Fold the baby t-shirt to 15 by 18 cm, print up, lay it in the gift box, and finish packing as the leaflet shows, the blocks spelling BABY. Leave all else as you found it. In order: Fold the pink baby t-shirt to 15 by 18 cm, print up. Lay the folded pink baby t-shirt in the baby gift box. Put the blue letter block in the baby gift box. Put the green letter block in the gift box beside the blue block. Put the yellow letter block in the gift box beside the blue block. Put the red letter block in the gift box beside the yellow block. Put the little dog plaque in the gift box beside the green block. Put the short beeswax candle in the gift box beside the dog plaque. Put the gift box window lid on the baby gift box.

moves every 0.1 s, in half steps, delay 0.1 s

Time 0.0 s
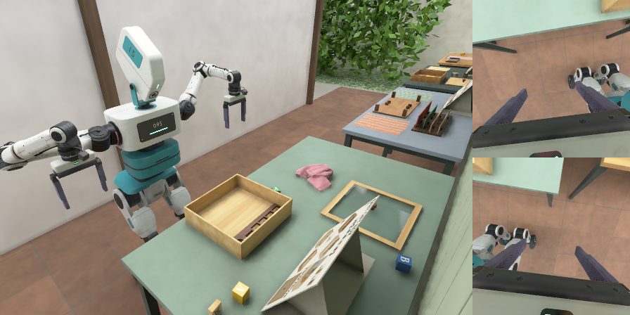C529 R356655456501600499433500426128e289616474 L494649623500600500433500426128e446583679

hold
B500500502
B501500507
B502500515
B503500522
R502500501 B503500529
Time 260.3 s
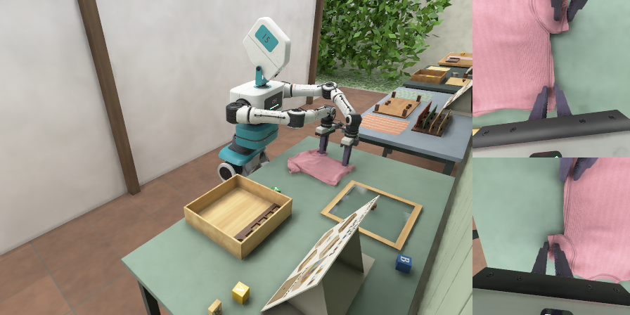C529 R626700619501600498419500441019e571623571 L651699585499600500566501575018e637613657

R500506500
R500506500502500501496
hold
R500506500500500500500
hold
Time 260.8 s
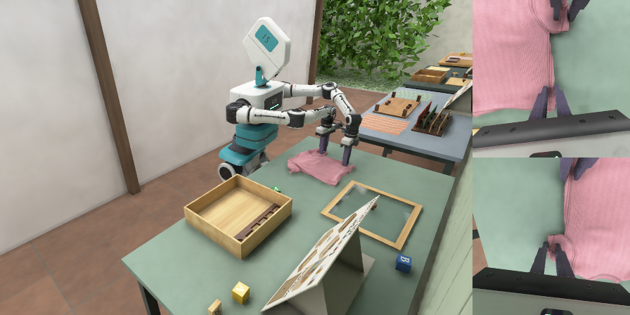C529 R626700619500600499419500441020e571624571 L651699585499600500566501575018e637613657

R500508500
hold
L500508500
R500506500
hold
R501506502500500500504
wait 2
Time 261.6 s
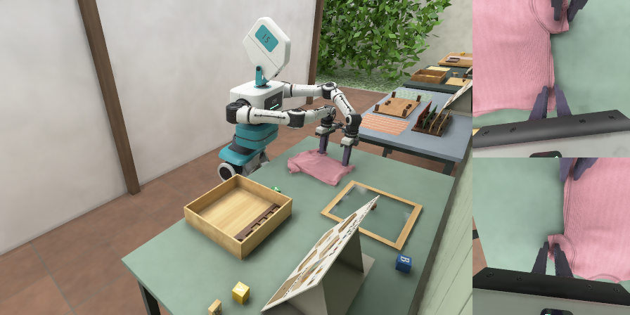C529 R626700619500600498419499441016e571623572 L651699585500600500566500575017e637613657

hold
R500508500
R500506500500500500496
hold
R500508500
hold
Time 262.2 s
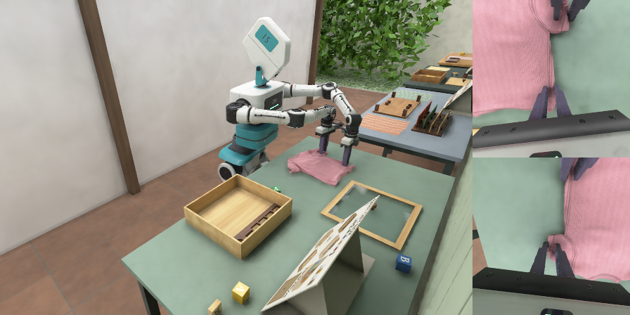C529 R626700619500600498419499441016e571623572 L651699585500600500566500575017e637613657

hold
R500506500
hold
hold
R502506501502500499504
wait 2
R500508500
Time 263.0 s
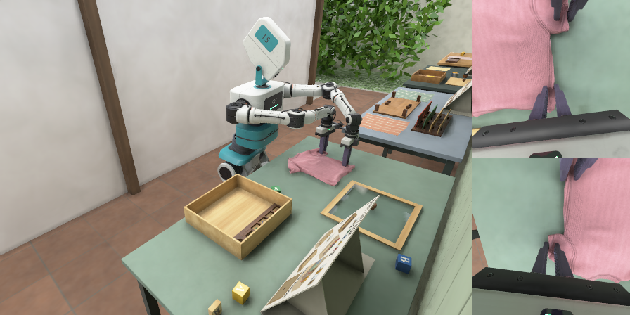C529 R626700619501600499419500441020e571624571 L651699585500600500566500575017e637613657

R500508500500500500496
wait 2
R498506499500498500490 L502508501500500500491
hold
R502508501500500500497
R502506501
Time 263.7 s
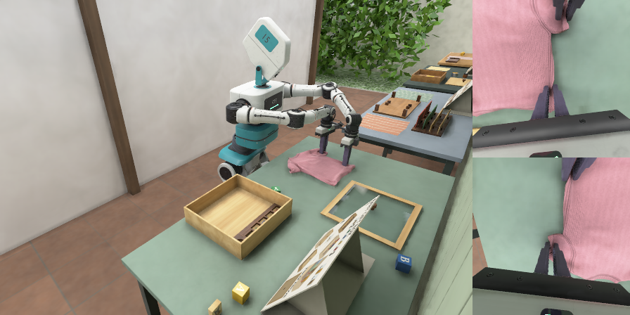C529 R626700619501600499419500441005e570624571 L650699585499600499566501575007e637613657

R502506501500500500504 L501508502
hold
R500508500500500500495 L501508502502500499495
hold
R500506500
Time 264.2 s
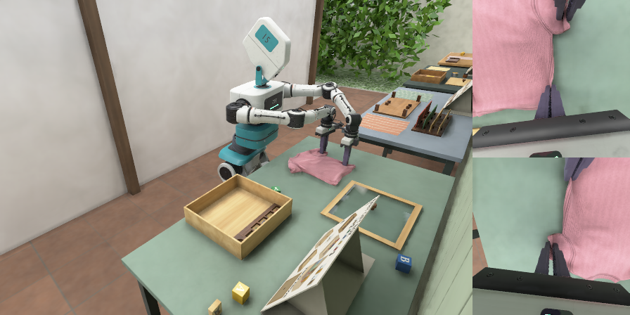C529 R626700619501600499419500441004e571624571 L651699585500600500566500575003e637613657

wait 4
R500508500
hold
hold
R499500498502500499500 L499504502
R495492495 L498500499502500499500
R492480492503498497500 L497492497504500499500
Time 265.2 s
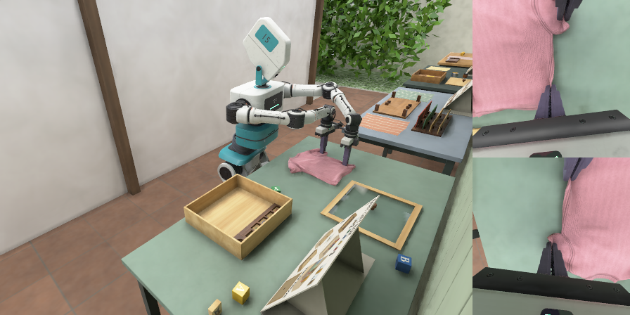C529 R626699618501600500419501441003e570623569 L650699585500600501566499575003e637613657

R488470491505496495500 L495486497505500497500
R489466489505496495500 L494484492
R489468487505498497500 L494484492503502497500
R487472486505498497500 L496486493505502497500
R485476486505496495500 L494486490505500497500
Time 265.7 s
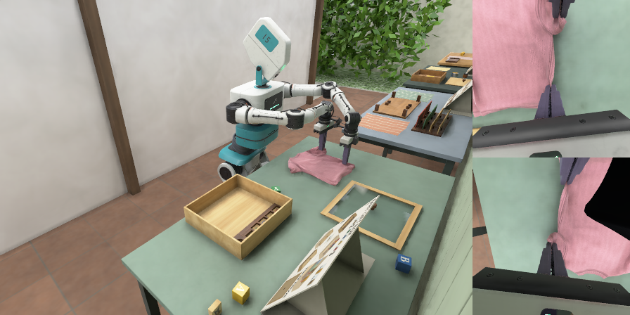C529 R622691615506600504421507439003e566620559 L649695583503600504567495574003e635611653

R482478483505494495500 L490486491503502497500
R480480482505492495500 L490488491503504497500
R478484482506492493500 L489490489505504497500
R477488479506494493500 L489492489505502495500
R477488479507494496500e470494457 L489494489505502495500
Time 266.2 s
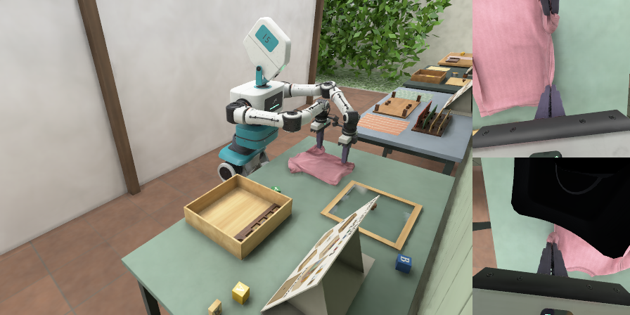C529 R617686610512599510426516435003e560619547 L646692580507599508568489573003e632609648

R476488481507492496500 L490496489505504497500
R477494477505492495500 L489498489505504497500
R477500477506494493500 L489498489505504495500
R477506477506494493500 L489502489505504495500e482494474
R478512475506494493500 L488504491505504495500
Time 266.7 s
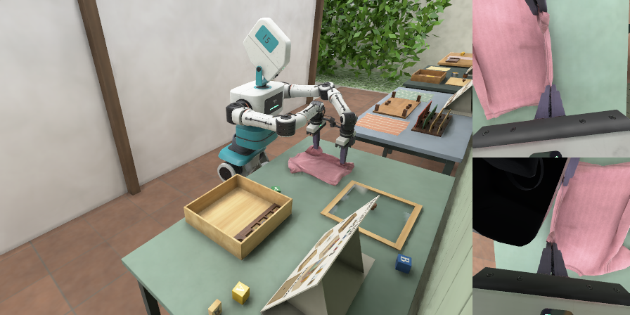C529 R611684604517597517432524431003e551619536 L643691577510599513570483569003e628609642

R479514478506494491500 L488506491505504495500
R479516478506494491500 L489508489507504496500
R481518478506494493500 L490508489507504496500
R482520481506494493500 L490510491506504493500
R483522485506494493500 L491510494506502493500
